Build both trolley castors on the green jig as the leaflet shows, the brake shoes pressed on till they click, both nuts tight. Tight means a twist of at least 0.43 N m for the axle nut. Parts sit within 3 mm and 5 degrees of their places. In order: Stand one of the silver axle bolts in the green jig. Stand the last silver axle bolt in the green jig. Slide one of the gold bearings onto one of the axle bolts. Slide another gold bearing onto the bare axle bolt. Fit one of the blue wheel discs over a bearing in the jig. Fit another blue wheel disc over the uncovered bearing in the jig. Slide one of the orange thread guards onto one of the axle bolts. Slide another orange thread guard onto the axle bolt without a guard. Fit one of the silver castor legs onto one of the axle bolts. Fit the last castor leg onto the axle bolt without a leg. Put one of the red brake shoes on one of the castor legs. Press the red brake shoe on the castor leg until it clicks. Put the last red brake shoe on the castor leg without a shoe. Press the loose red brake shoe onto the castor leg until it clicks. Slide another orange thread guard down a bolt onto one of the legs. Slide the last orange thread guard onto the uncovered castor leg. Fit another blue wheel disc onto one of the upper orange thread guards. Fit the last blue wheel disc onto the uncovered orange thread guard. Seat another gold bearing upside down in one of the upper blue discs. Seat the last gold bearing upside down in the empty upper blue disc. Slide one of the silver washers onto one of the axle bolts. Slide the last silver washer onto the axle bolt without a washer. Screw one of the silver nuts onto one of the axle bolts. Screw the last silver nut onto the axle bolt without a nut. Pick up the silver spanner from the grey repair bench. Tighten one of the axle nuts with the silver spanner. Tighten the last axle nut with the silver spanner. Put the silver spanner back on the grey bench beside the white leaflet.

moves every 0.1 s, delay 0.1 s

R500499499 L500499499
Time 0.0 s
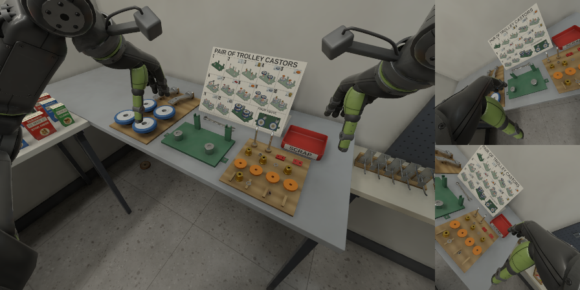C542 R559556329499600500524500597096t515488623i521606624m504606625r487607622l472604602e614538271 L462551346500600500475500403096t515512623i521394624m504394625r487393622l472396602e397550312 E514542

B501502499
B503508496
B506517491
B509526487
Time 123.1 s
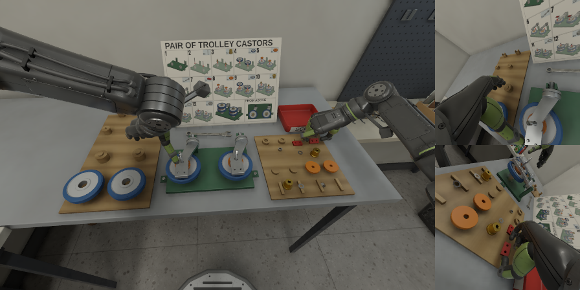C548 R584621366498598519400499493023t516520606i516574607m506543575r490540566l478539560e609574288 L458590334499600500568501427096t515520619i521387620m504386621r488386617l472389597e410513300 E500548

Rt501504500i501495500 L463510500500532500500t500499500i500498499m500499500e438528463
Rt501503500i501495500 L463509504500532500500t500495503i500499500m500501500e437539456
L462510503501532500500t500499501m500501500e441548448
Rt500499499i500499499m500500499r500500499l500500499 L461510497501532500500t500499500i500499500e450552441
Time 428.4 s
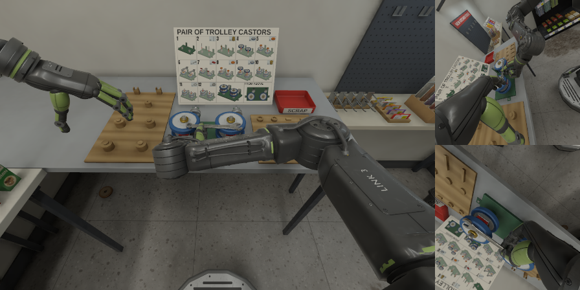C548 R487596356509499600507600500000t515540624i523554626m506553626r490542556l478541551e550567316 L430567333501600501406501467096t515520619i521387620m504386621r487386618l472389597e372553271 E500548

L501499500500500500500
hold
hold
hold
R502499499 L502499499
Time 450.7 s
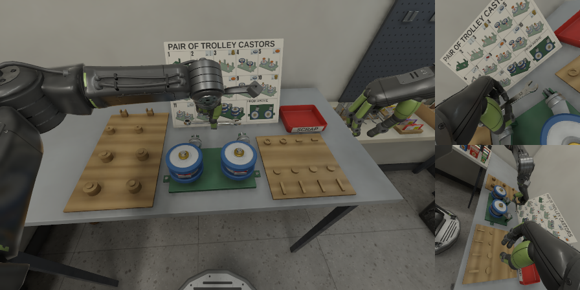C548 R579569326500600500406500535015t515532624i524561626m506562626r490540566l478539560e630547258 L495593363498600500501500400002t518466606i518443609m507455563r490457557l478458551e422541314 E500548

L495535530501501499500
L496539522
L498535512
L499526504501501500500
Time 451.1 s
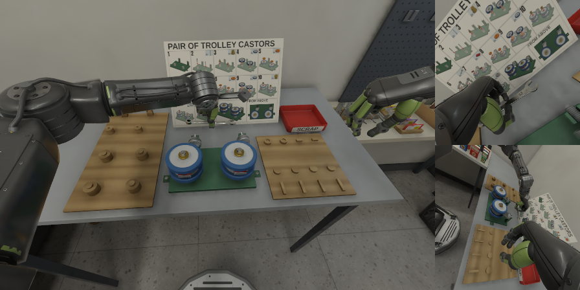C548 R579569326500600499406500535015t515532624i524561626m506562626r490540566l478539560e629547257 L493607377498600500499500400002t518466606i518443609m507455563r490457557l478458551e425549316 E500548

L500514500
L499504499
hold
hold
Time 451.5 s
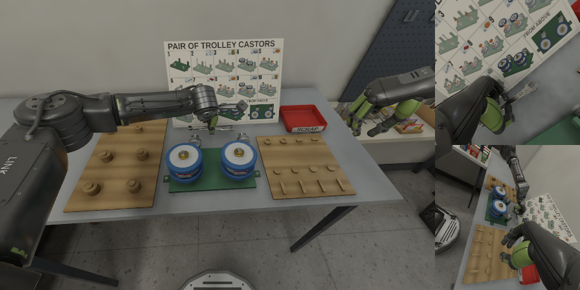C548 R579569326500600500406500535015t515532624i524561626m506562626r490540566l478539560e629547257 L493615378498600501498501400002t518466606i518443609m507455563r490457557l478458551e426554316 E500548

hold
L499506499
L499512499
L500515499
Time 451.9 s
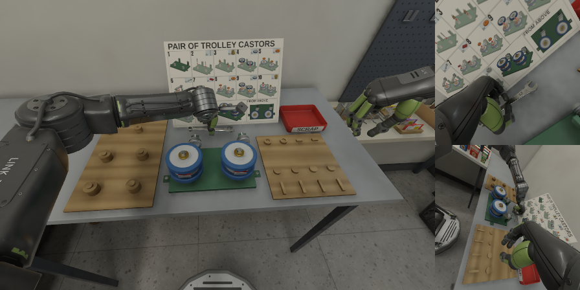C548 R579569326500600500406500535015t515532624i524561626m506562626r490540566l478539560e629547258 L493617378498600501498501400002t518466606i518443609m507455563r490457557l478458551e426555316 E500548

L500513499e503505500
L499511498
L499506499
L499503499
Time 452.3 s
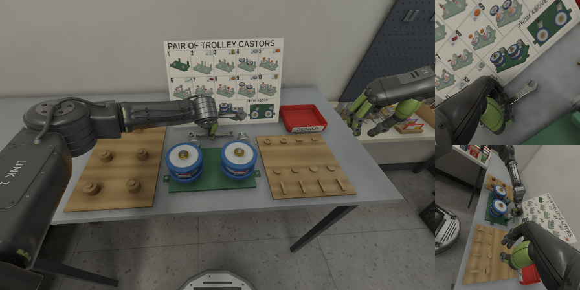C548 R579569326500600499406500535015t515532624i524561626m506562626r490540566l478539560e629547258 L493623378498600501498501400002t518466606i518443609m507455563r490457557l478458551e427557316 E500548

hold
hold
Lt499496497i501505497
Lt500499499i501502499
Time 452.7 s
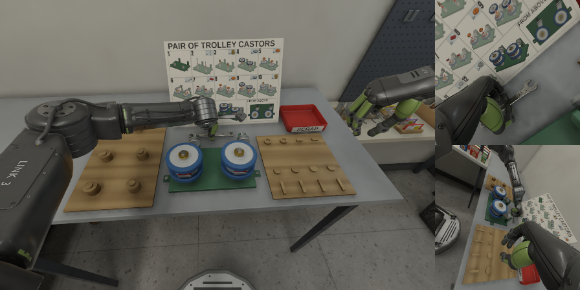C548 R579569326500600500406500535015t515532624i524561626m506562626r490540566l478539560e629547258 L493623378498600501498501400003t518467607i518443608m507455563r490457557l478458551e427558316 E500548

Lt500501500i500499500
Lt500504501i499497500
Lt500506501i499494500
Lt499505500i499492500m500501505r500501502l501502502
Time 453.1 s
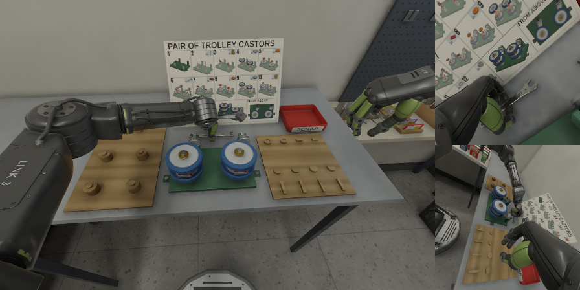C548 R579569326500600499406500535015t515532624i524561626m506562626r490540566l478539560e629547258 L493623378498600501498501400006t518469607i518441608m507455563r490457557l478458551e427558316 E500548

L499499499t499501499i499495500m500501507r500502507l500502505
Lm500501507l501502505
L499497499m500500505r500501503l500501502
L499487499m500500504r500500502l500500502
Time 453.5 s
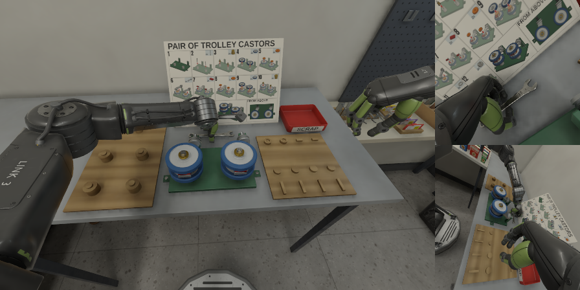C548 R579569326500600499406500535015t515532624i524561626m506562626r490540566l478539560e629547258 L493623378498600501498501400011t517472607i517435608m507457571r490459563l479461556e427558316 E500548

L499475499r500500502l500500502
L499466499
L499463499r500500502l500500502e498480501
L499461500e500477500
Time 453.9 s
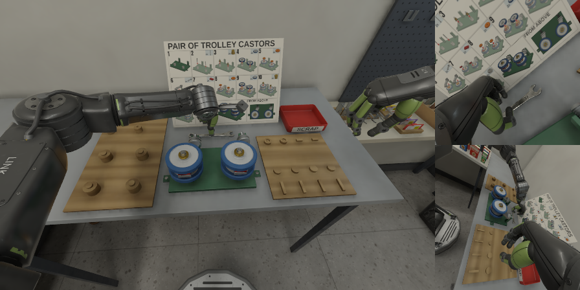C548 R579569326499600499406500535015t515532624i524561626m506562626r490540566l478539560e629547258 L493613378498600501499501400011t517472607i517435608m507457574r490460565l479461558e426554316 E500548

L498461499t499506500i499494500
L495465495500501500500t498515504i498485503
L490469490500504500500t498513503
L478475478500509500500
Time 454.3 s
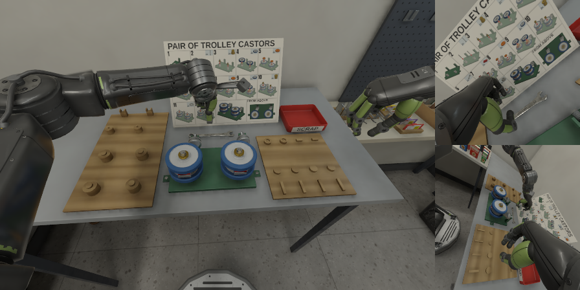C548 R579569326499600499406500535015t515532624i524561626m506562626r490540566l478539560e629547258 L492597377498600501497501400027t516482609i516424610m507457574r490460566l478461559e424545315 E500548

L467478468500513500500
L462479462499515500500t500501500
L461479461499516500500e449492471
L462478461499517500500e450492466
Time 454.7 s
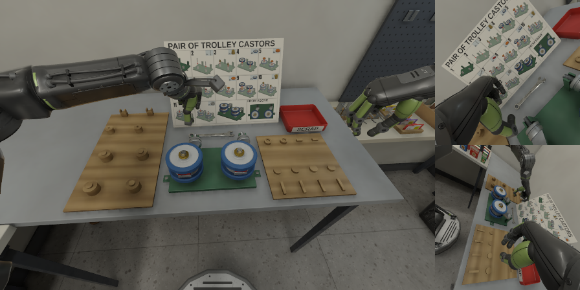C548 R579569326499600500406500535015t515532624i524561626m506562626r490540566l478539560e630547258 L478588364498600501478501402033t515486610i515420611m507457574r490460566l478461559e406541308 E500548

L462479461499517500500e454496463
L462479461499516500500e458497460
L461479461499516500500
L461479462499516500500
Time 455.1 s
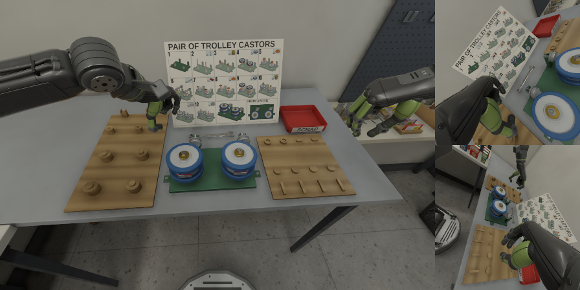C548 R579569326499600499406500535015t515532624i524561626m506562626r490540566l478539560e630547258 L462579347498600502455501411033t515486610i515420611m507457574r490460566l478461559e386539292 E500548

L462479462499516500500
L462479462499516500500
L464481464499516500500
L472485472499512500500
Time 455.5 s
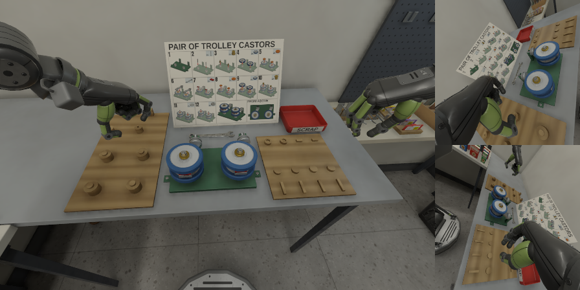C548 R579569327499600499406500535015t515532624i524561626m506562626r490540566l478539560e630547258 L446571331499600502435500424033t515486610i515420611m507457574r490460566l478461559e372541272 E500548

L481489481499508500500
L491494491
hold
L500500500
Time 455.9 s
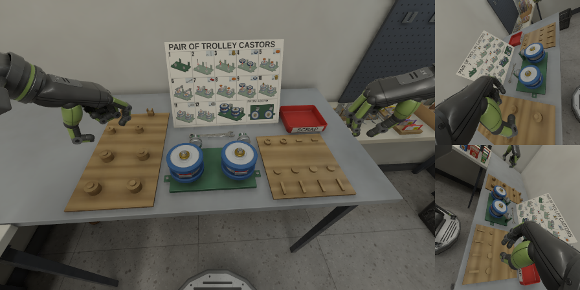C548 R579569327500600500406500535015t515532624i524561626m506562626r490540566l478539560e630547258 L440567325499600501428500431033t515486610i515420611m507457574r490460566l478461559e368543262 E500548

hold
L499499499
hold
Rt500494500i500506500m500505500 Lt500502504i500495507
Rt500483500i500517500m500517500 Lt500508512i499485515
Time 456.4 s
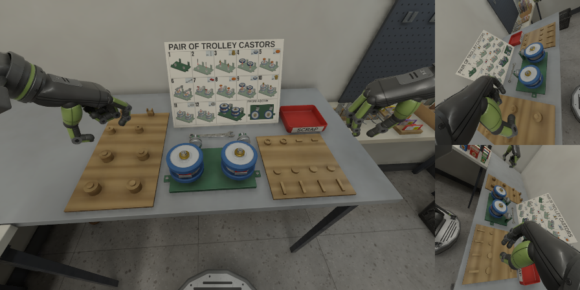C548 R579569327500600500406500535015t515532624i524561626m506562626r490540566l478539560e630547258 L440567325499600501428500431034t515487610i515419611m507457574r490460566l478461559e368543262 E500548

Rt500472500i499523500m500523500 Lt498515513i500487512
Rt500473500i500527500m500526500 Lt500511509
Rm500518499 Lt502505503i500499500
Lt502501501i500499500
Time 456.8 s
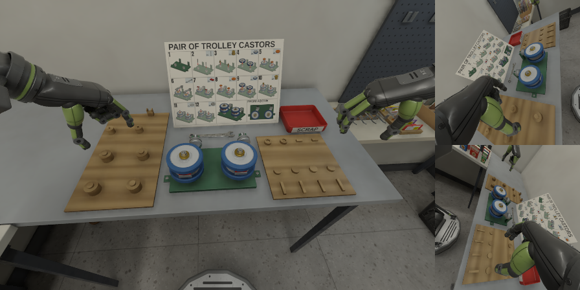C548 R579569327500600499406500535073t515502625i524591626m506590626r490540566l478539560e630547258 L440567325499600501428500431055t515501624i515405625m507457574r490460566l478461559e368543262 E500548

Lt500502500
Rt500499500 L500499499500501500500
Lt499501500
hold
